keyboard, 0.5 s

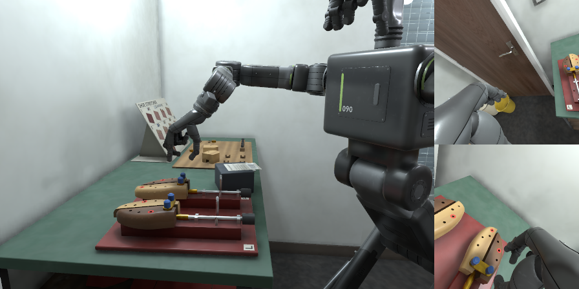R -98 211 788, 0 100 0, -100 0 6, 37, tips 17 22 121, 18 85 129, 4 62 114, -10 40 67, -22 39 59. L 216 -84 464, 0 100 0, 88 0 48, 96, tips 15 12 123, 21 -106 124, 4 -106 125, -13 -107 122, -28 -104 102. Base. Camera 361, 0 22 98, 100 0 0

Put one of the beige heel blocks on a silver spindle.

R> z59 thumb 0 -7 -1 index 3 4 -2 middle 0 12 0
